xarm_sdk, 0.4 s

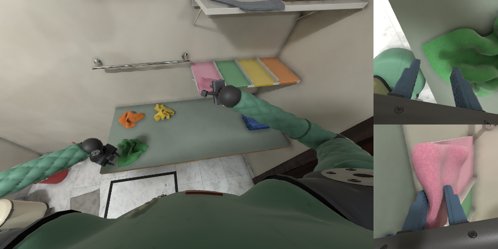R 660 -236 1152, 86 1 -52, 51 12 85, 26. L 460 387 848, 5 -5 -100, 85 -53 7, 46. Base. Head -9 54. Camera 130 -10 1603, 57 -9 -82, -15 -99 0
right.set_servo_cartesian([659.6, -235.7, 1151.5, 121.3, 5.4, 93.9])
right.set_gripper_position(199)
left.set_servo_cartesian([460.3, 386.7, 847.9, 175.8, 1.1, 58.1])
left.set_gripper_position(358)
base.move(0.0, 0.0, 0.0)
head.move(-8.6, 54.4)

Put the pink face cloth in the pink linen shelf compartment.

right.set_servo_cartesian([649.2, -206.3, 1152.6, 128.1, 9.8, 97.7])
left.set_servo_cartesian([460.5, 387.0, 847.6, 175.8, 1.1, 58.1])
base.move(0.1, 0.0, 0.0)
head.move(-8.7, 54.3)
